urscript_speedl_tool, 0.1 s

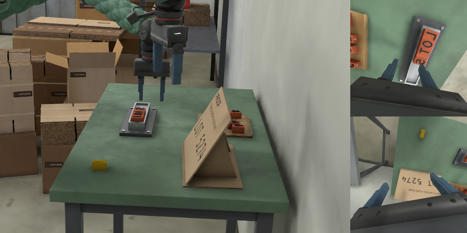R -7 346 1367, 0 100 0, -39 0 92, 110. L -56 533 1788, 0 100 0, -100 0 0, 55. Camera 625, 1 32 95, 100 -4 0

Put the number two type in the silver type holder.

speedl(in_tool([-0.006, -0.001, 0.003, 0.00, 0.00, 0.00]), a=5) # right
rq_move(0) # right
speedl(in_tool([-0.016, -0.224, 0.021, -0.01, -0.05, -0.25]), a=5) # left
rq_move(128) # left
